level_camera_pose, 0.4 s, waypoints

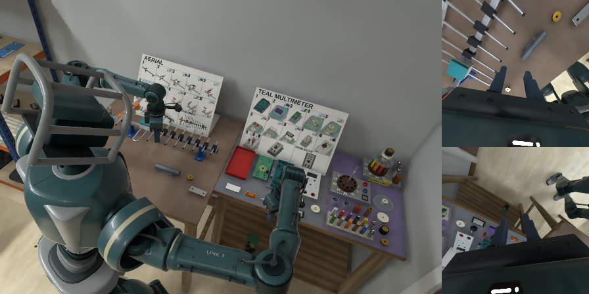R 280 874 561, 0 100 0, -91 0 -41, 32. L -161 889 919, 0 100 1, 9 1 -100, 37. Base. Camera 1056, 8 71 70, 99 -11 0
R570718390500600500409500459032 L460722480500600501509501400037 B500500500

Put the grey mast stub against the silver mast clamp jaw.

L478750466500600500467500406037
